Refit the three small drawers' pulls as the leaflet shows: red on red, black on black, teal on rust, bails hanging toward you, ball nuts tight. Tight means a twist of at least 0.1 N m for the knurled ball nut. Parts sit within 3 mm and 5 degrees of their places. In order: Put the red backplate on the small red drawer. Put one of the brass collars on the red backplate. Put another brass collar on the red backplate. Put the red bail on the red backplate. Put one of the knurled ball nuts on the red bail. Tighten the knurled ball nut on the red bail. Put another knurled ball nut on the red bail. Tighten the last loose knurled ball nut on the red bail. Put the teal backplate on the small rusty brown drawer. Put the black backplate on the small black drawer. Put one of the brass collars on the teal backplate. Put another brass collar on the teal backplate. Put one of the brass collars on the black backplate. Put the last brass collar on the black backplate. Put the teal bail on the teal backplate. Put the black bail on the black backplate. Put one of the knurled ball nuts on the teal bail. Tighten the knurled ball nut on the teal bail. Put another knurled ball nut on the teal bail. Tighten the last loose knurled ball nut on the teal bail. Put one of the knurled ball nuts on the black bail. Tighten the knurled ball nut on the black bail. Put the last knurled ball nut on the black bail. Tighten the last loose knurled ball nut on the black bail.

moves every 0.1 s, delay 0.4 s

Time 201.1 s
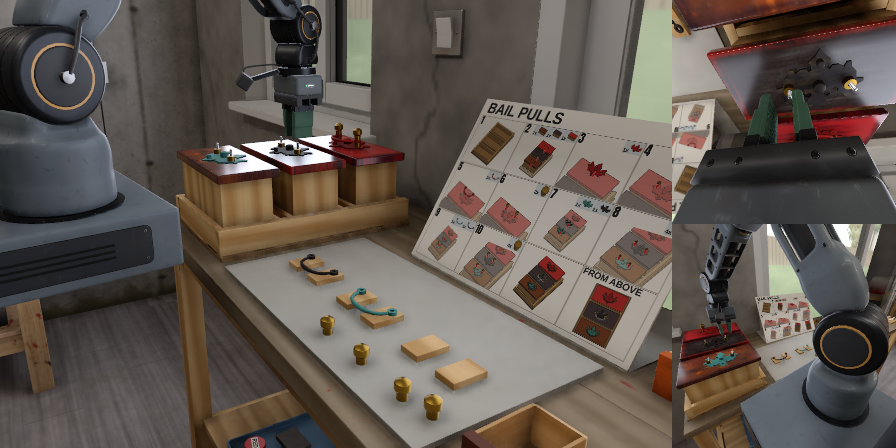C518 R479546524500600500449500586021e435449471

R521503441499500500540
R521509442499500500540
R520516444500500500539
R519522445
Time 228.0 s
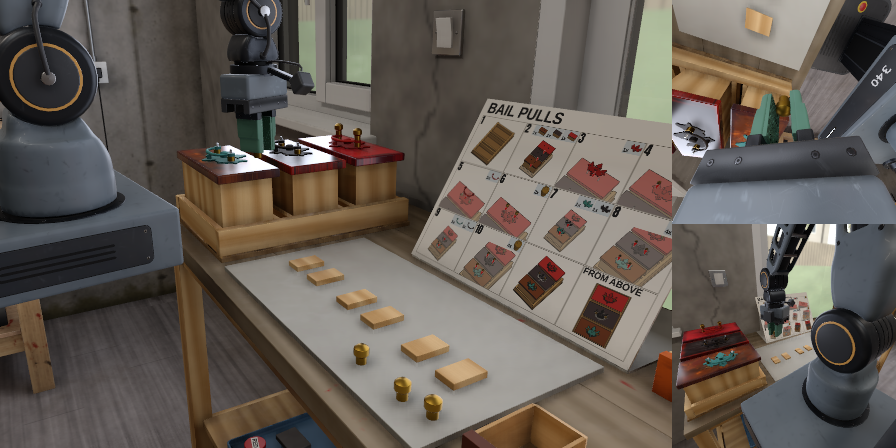C518 R466543471501600499448500415017e414434440

R470498561500455500500
R471499557501456501500
R475502551501459501500
R481505543501463501500
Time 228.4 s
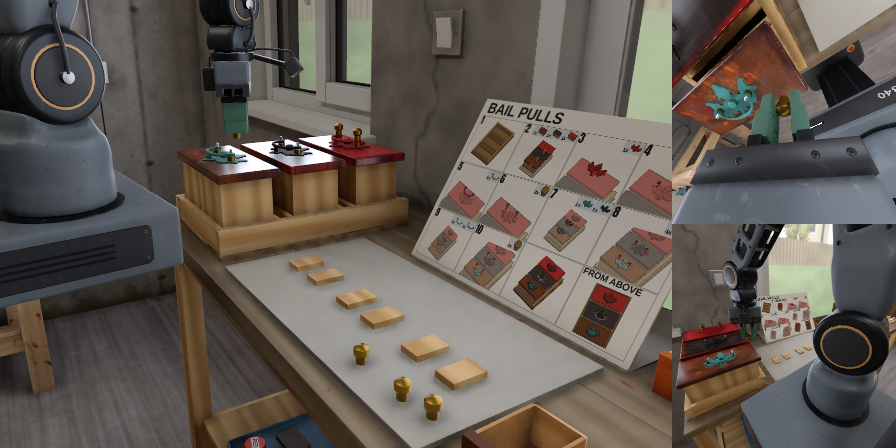C518 R453539498500600500518499402017e414435444

R487508531501471500500
R492508518501481500500
R497507508500491500500
R499505503
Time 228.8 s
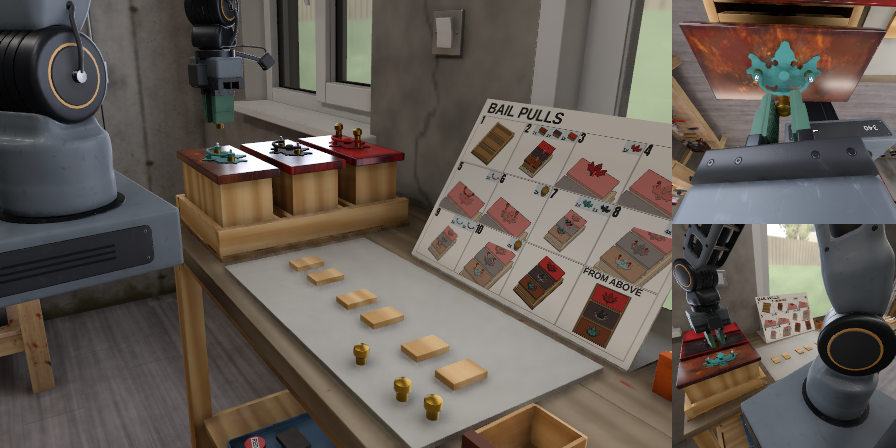C518 R442539520500600499571499430017e416437457

R500504501
R500503500501500500500
hold
R501502499
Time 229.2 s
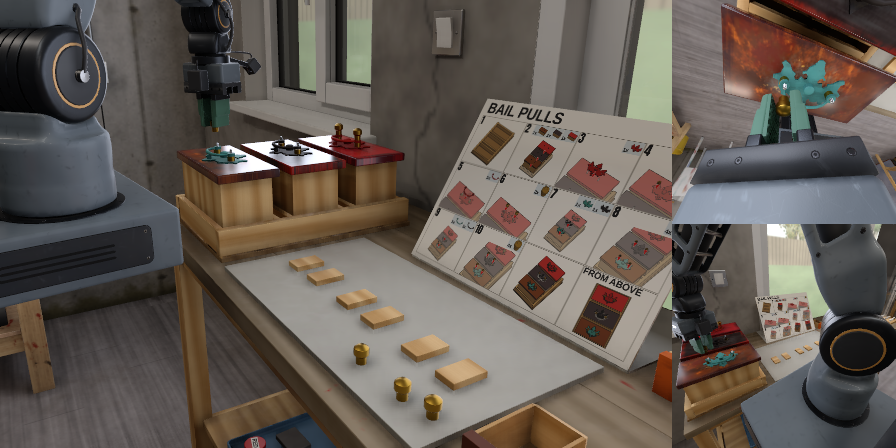C518 R439542527500600500586500449017e416440464

hold
hold
hold
R500503500
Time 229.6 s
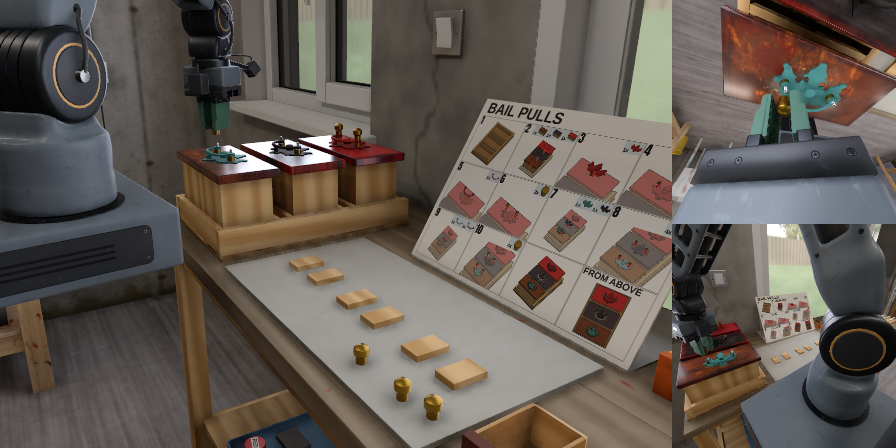C518 R439544527500600500586500449017e417440465

R500506500
R500507499
R500506499
R500506499
R501505500499502500500
